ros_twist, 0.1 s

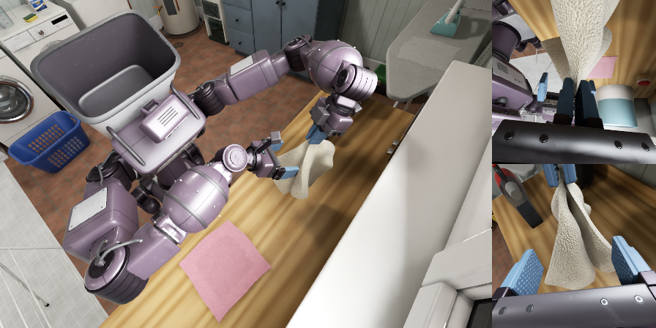R 656 140 239, 44 76 -48, 86 -50 0, 92. L 702 216 289, -24 -41 -88, 87 -49 -1, 7. Camera 879 -204 820, -43 37 -82, 76 64 -11

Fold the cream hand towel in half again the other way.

right_twist: {linear: {x: 0.066, y: 0.094, z: -0.027}, angular: {x: 0.00, y: 0.00, z: 0.00}}
right_gripper: {position: 0.092}
left_twist: {linear: {x: 0.001, y: 0.005, z: 0.002}, angular: {x: 0.00, y: 0.00, z: 0.00}}
left_gripper: {position: 0.008}
